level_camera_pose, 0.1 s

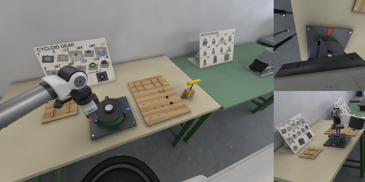R -199 441 270, 0 100 -1, -61 1 79, 8. Base. Camera 535, 0 72 70, 100 0 0
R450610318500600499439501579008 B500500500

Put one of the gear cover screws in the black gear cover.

R450611318500600499439501579000
